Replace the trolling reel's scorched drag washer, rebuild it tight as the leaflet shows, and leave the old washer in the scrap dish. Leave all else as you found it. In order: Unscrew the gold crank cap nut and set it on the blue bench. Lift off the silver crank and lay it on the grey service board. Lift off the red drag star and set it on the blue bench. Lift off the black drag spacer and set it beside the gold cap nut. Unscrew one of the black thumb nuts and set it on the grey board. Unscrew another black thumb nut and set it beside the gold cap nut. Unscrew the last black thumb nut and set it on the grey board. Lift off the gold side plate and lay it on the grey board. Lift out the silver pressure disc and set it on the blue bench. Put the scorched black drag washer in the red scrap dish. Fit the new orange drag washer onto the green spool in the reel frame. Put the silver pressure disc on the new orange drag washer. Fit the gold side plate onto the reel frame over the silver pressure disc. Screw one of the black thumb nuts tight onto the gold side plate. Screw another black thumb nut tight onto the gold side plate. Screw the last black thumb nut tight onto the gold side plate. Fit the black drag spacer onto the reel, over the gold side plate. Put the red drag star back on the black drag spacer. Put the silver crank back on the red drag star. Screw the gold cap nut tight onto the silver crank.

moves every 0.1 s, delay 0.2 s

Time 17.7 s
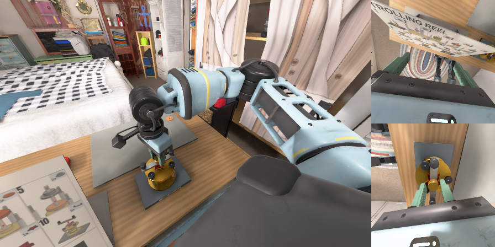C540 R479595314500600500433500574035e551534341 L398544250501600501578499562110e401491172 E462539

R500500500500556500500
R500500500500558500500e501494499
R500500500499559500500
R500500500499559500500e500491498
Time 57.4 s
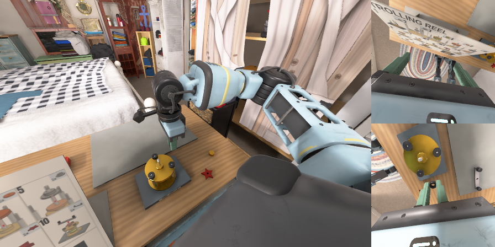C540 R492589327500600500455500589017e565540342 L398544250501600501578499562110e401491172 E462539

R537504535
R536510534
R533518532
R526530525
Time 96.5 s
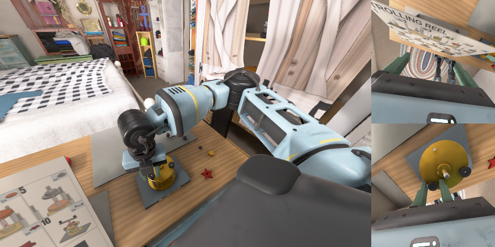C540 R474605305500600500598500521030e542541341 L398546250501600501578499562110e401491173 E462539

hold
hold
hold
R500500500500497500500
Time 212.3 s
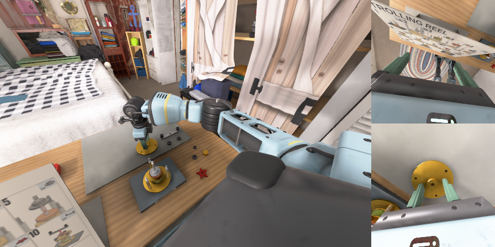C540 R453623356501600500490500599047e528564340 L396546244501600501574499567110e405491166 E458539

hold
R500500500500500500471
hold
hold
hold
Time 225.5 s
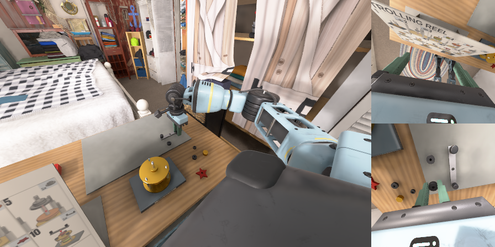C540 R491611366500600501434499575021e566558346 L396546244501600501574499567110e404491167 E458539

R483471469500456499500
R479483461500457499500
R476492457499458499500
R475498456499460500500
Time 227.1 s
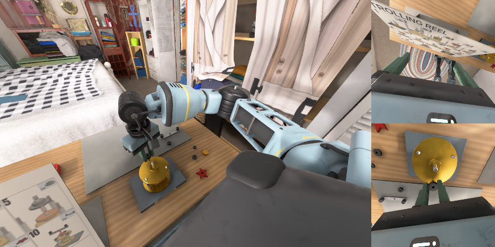C540 R468601321500600500443500418021e540554345 L396546244501600501574499567110e404491166 E458539

R500501500
R501502499
R502503499501496500500
R501503500501488500500
R500503500500483500500
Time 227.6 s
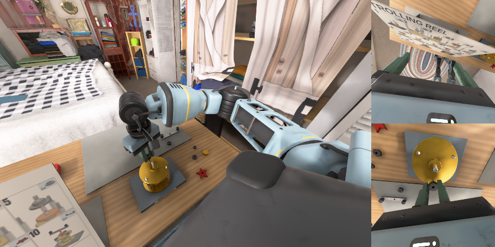C540 R468601321500600500444500417021e541554345 L396546244501600501574499567110e404491166 E458539

R500503500500482500500
R500502501500482500500
R500502501500482499500
R500503500500482499500
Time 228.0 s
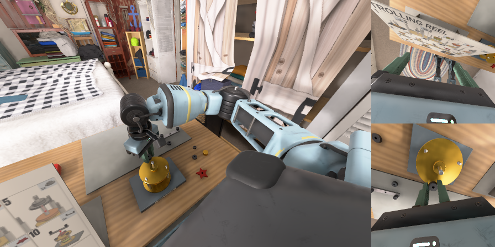C540 R468603321500600501463500407021e541555345 L396546244501600501574499567110e404491166 E458539

R500504500500482500500
R500503500500486500500
R501503500500493500500
R501503500
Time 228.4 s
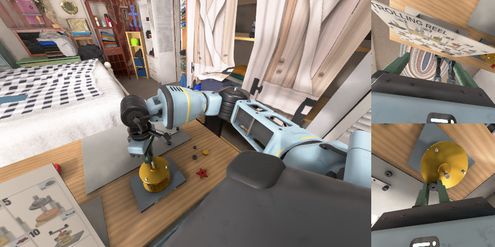C540 R468604322500600500492500400021e541555345 L396546244501600501574499567110e404491166 E458539

R501503500
R501503500
hold
hold
R501503500500524500500
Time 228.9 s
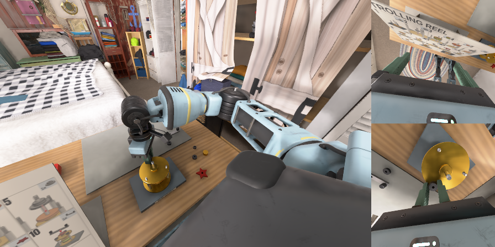C540 R468604322500600500496500400021e541556345 L396546244501600501574499567110e404491167 E458539

R501503500500548500500
R501503500500556500500
R501503500499557500500
R501503501499558500500
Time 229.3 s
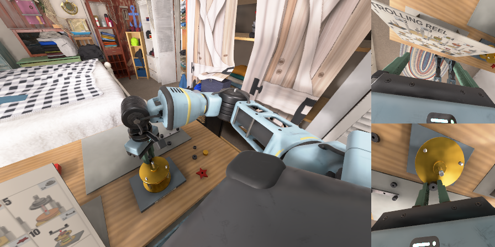C540 R468604322500600501462500407021e541557345 L396546244501600501574499567110e404491167 E458539

R501503501499558500500
R502503501499557500500e501502500
R502503501500558500500
R502503501500558500500
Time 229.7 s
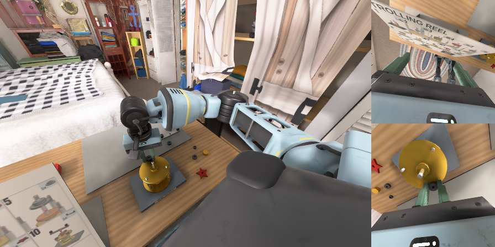C540 R468605321500600500403501477021e540558345 L396546244501600501574499567110e405491167 E458539

R502503501500558501500
R503503501500558501500
R503503501500557500500
R503502501500557500500e501502500
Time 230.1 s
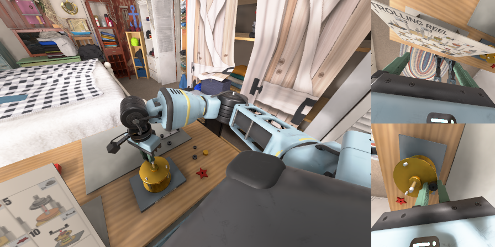C540 R468604321500600500419500559021e540559344 L396546244501600501574499567110e405491167 E458539

R503502501500558500500
R504502500499558500500
R504502500499558500500
R504502500499558499500
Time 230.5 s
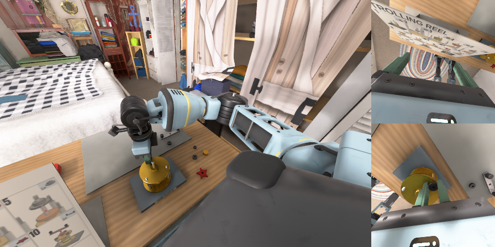C540 R467604322500600500480499598021e541560344 L396546244501600501574499567110e405491166 E458539

R504502500499557499500
R504502499499558499500e500503499
R503502499499558499500e500502500
R503502499499558500500
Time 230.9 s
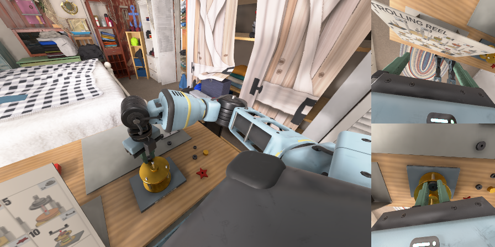C540 R468604322499600501561500579021e541563344 L396546244501600501574499567110e405491166 E458539

R503502499499557500500
R503502499499557500500
R503502498499559500500
R502502499499557500500
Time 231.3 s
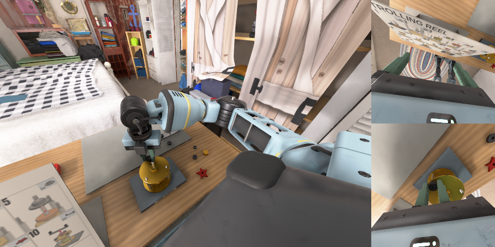C540 R468604322500600501600500495021e540564343 L396546244501600501574499567110e405491166 E458539

R502502499499537500500
R502502499499515500500
hold
R502502499500501500500
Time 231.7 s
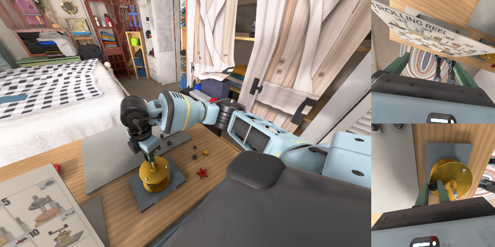C540 R468604322501600501576500435021e540566343 L396546244501600501574499567110e405491166 E458539

hold
R500500500500500500500
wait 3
R501500499500476500515e504479505
R501501499500451500509e505469506
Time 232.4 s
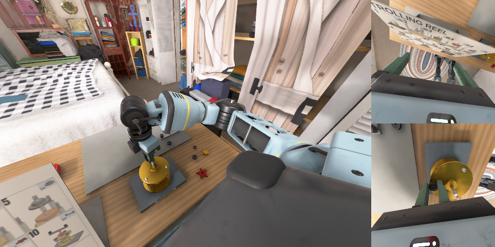C540 R468604322500600500576500435021e540566343 L396546244501600501574499567110e405491166 E458539

R501501500500443499500e503474504
R500500500500443499500
R500500501500443500500e501493501
R500499501500443500500
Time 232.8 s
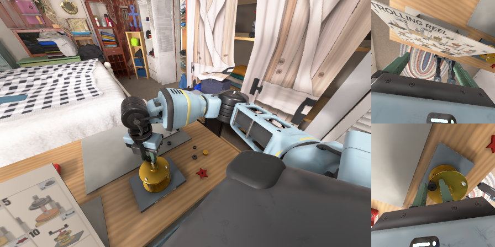C540 R468605322501600500599499486030e541557345 L396546244501600501574499567110e404491166 E458539

R500499500500444500500
R500500499500444500500
R500500500500444500500
R500500500500443499500
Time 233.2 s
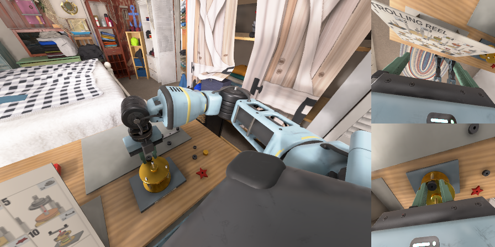C540 R468605322501600500582499558030e541555345 L396546244501600501574499567110e405491166 E458539

R500500500500443499500e499495500
R500500500500443500500
R500499500500444500500
R500500500500444500500
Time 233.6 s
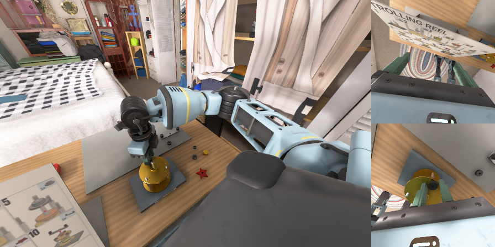C540 R468605321501600500499500600030e541554345 L396546244501600501574499567110e405491166 E458539

R500500500500443500500
R500500500500443500500
R500500500500444500500e499496500
R500500500500444500500
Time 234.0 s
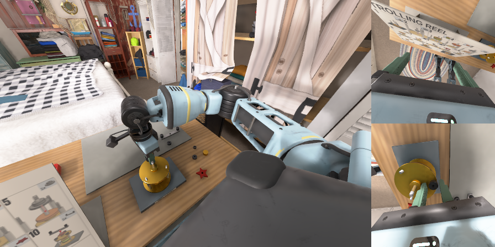C540 R468605322501600500432500573030e541554345 L396546244501600501574499567110e404491166 E458539

R500500500501443499500
R500500500501443499500
R500500500500444500500
R500500500500444500500
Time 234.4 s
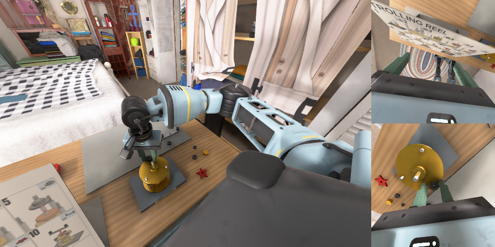C540 R468605322500600500401500485030e541553345 L396546244501600501574499567110e405491166 E458539

R500500500500448499500e499496500
R500500500500467499500
R500499500500488500486
R500500500
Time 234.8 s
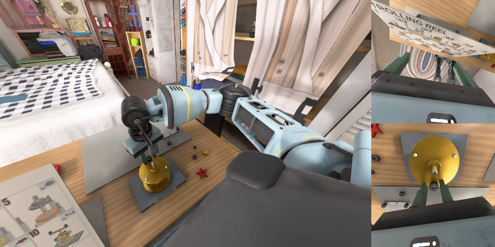C540 R468605321501600500444500417030e541552345 L396546244501600501574499567110e404491166 E458539

hold
hold
R500500501500505500500
R500500501500524500492
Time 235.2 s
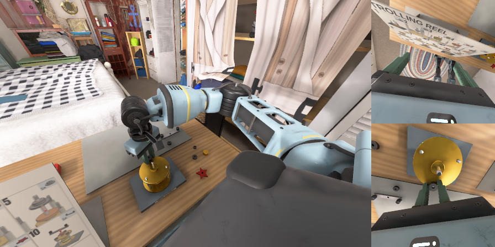C540 R468604321500600500453500412022e541552345 L396546244501600501574499567110e405491166 E458539

R500500501500545500500
R501500502500555500500
R501500502500558501500
R501500502500558501500e503499501
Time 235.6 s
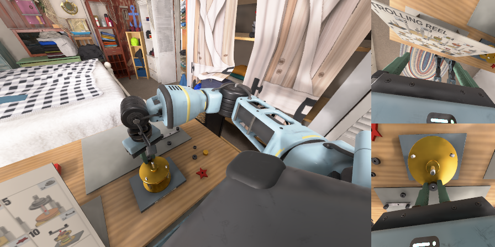C540 R468604321501600500426501433022e541553345 L396546244501600501574499567110e405491166 E458539

R501500502500558501500
R502500502500558500500
R502500502500558500500
R503500502500558500500
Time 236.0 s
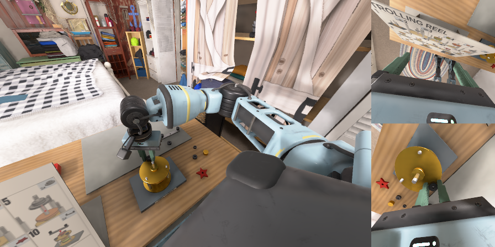C540 R468604321500600500401500511022e541552345 L397546243501600501574499567110e405491166 E458539

R503500502500558500500
R503500502500558500500e501499500
R503500502500557500500
R504500501500558500500
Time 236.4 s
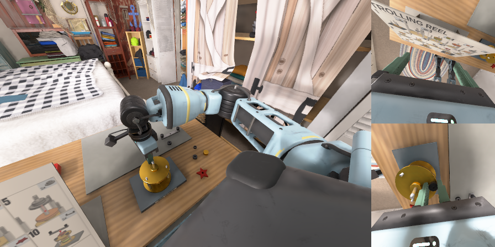C540 R468604321500600500435500576022e541554345 L397546244501600501574499567110e405491166 E458539

R504500501500558500500
R504500500500557499500
R504500500500557499500e500499500
R504500500499558499500e500499500
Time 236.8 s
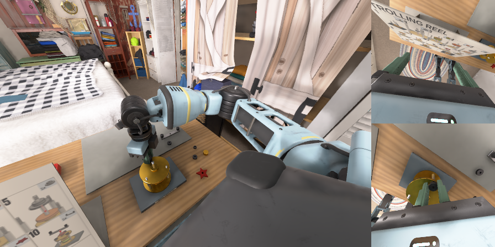C540 R468604322499600500526500597022e541555345 L396546244501600501574499567110e405491166 E458539

R504500499499558500500e501501500
R503500499499557500500e501502500
R503500499499557500500
R503500499499558500500
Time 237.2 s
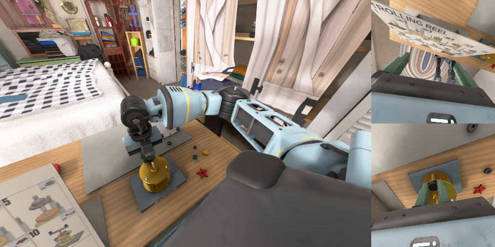C540 R468604322500600501590500544022e541555345 L396546244501600501574499567110e405491166 E458539

R502500499499558500500
R502500499499555500500
R502500499499536501500
R501500499
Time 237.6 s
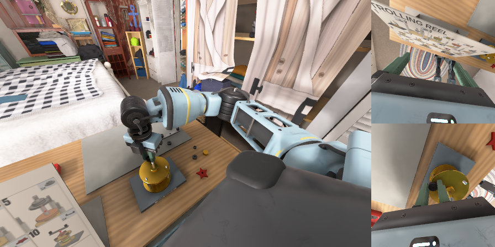C540 R468605322500600501596500471022e541556345 L396546244501600501574499567110e405491166 E458539

R501500499500503500500
hold
hold
R501500499500477500514e501494501
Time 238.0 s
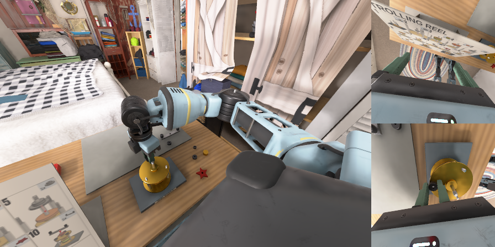C540 R468605322500600500576500435022e541557345 L396546244501600501574499567110e405491166 E458539

R501500500500453499509
R501500499500444499500
R500500500500443500500
R500500500500443500500
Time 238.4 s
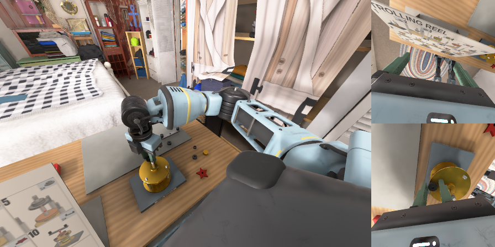C540 R468605322500600500589500454029e541555345 L396546244501600501574499567110e405491166 E458539

R500500500501444500500
R500500500501444500500
R500500500500443500500
R500500501500443499500e499495500
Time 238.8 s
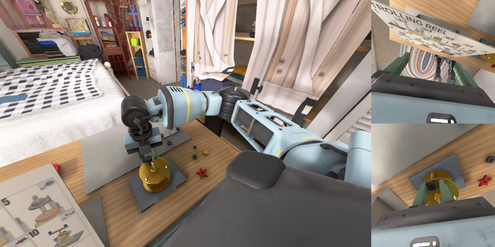C540 R468604322500600500588500547031e541555345 L396546244501600501574499567110e405491166 E458539

R500500501500444499500
R500500500500444500500
R500500499500443500500
R500500500500443500500
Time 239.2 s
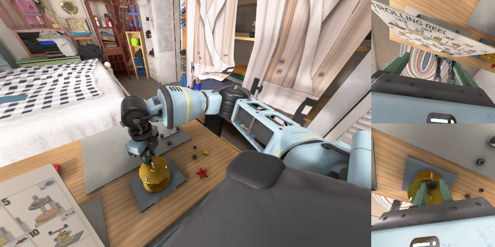C540 R468605322501600500523499597031e541554345 L396546244501600501574499567110e405491166 E458539

R500500500500443500500
R500500500500444500500e499495500
R500500500500444500500
R500500500500444499500
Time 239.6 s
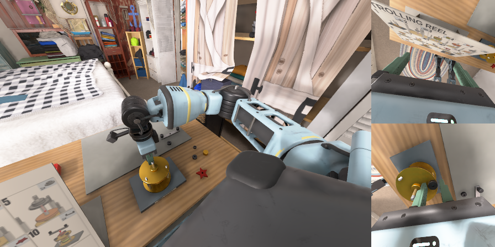C540 R468605322500600500441500581031e541554345 L396546244501600501574499567110e405491166 E458539

R500500500501444499500
R500500500501443500500
R500500500500443500500
R500500500500444499500
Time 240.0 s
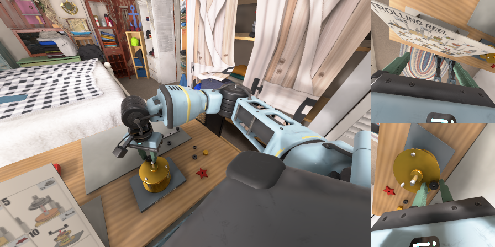C540 R468605322501600500400501510031e541553345 L396546244501600501574499567110e405491166 E458539

R500500500500444499500e499495500
R500500500500446499500
R500499500500465500500
R500500500500487500486
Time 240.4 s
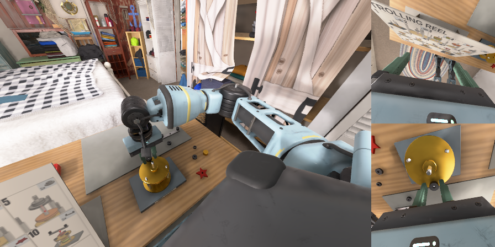C540 R468605322501600500428501431031e541552345 L396546244501600501574499567110e405491166 E458539

hold
R500500500500500500500
hold
R501500501500503500500
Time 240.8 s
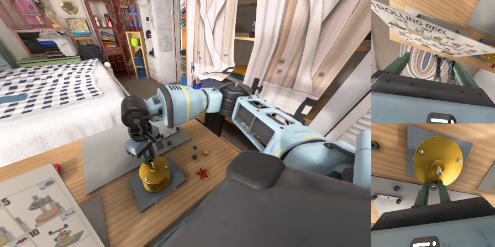C540 R468605321500600500453500412022e541552345 L396546244501600501574499567110e405491166 E458539

R501500502500522500492
R501500502500544500500
R501500502500555500500
R501500502500558500500
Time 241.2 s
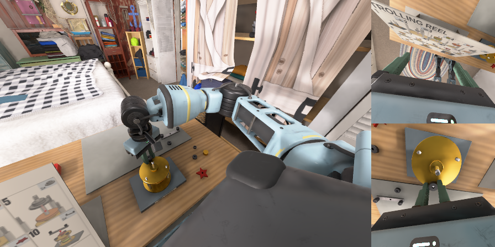C540 R468605321500600500442500419022e541552345 L396546244501600501574499567110e405491166 E458539

R501500502500558501500e501499500
R501500502500558501500
R502500502500557500500
R502500502500558500500
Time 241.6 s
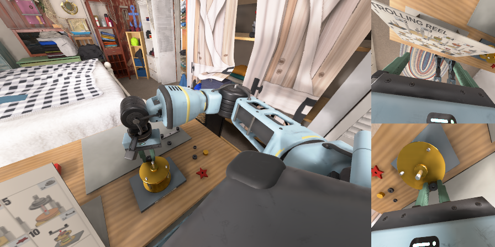C540 R468605321501600500403501478022e541553345 L396546244501600501574499567110e405491166 E458539

R502500502500558500500
R503500502500558500500e502499501
R503500502500558500500
R503500502500558500500
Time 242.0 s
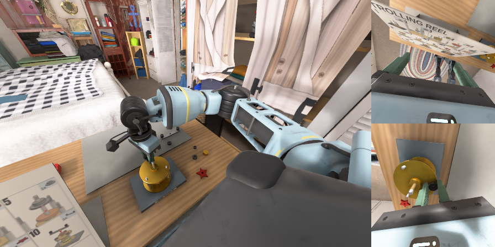C540 R468605321500600500425500567022e541554345 L396546244501600501574499567110e405491166 E458539

R503500502500558500500
R503500501500558500500
R503500501500558499500
R503500501500557499500e500499500
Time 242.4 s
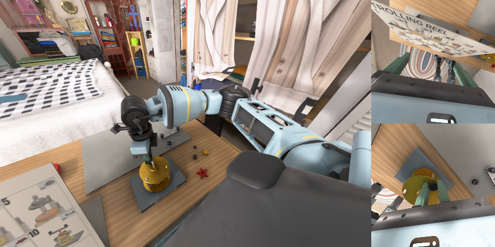C540 R468604321500600500502500600022e541554345 L397545243501600501574499567110e405491166 E458539

R503500500500557499500
R503500500499558500500
R503500500499558500500
R503500500499557500500
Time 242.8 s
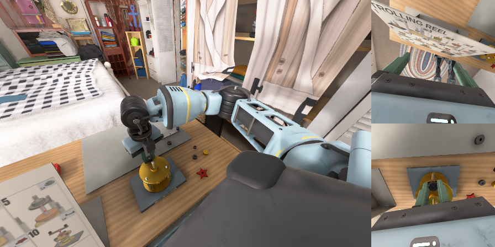C540 R468604322500600501576500565022e541555345 L397546244501600501574499567110e405491166 E458539

R502500500499558500500e501500500
R502500500499558500500
R502500500500556500500
R502500500500538500500
